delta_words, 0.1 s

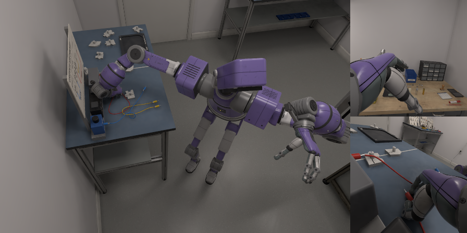R -344 1177 999, -20 95 23, 76 0 65, 10, tips 17 29 106, 18 65 108, 6 43 74, -10 41 66. L 414 718 317, -54 61 -58, -41 41 81, 96, tips 15 12 123, 21 -106 124, 4 -106 125, -13 -107 122. Base. Camera 1172, 3 81 58, 100 -4 0

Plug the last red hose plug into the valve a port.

R right 1 down 2 away 1 tipaway 0 close 1t500502501i500498500m500500499r500500500 L right 0 B500500500
